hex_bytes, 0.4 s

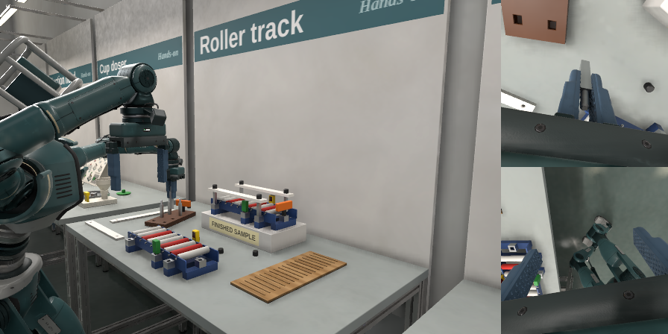R -231 128 754, 0 100 0, -56 0 -83, 110. L -329 316 1490, 0 100 1, 88 1 -47, 11. Base. Camera 468, 0 13 99, 100 -1 0

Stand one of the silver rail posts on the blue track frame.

800800800800800800000455B037917F07EE8ECFFE800800800
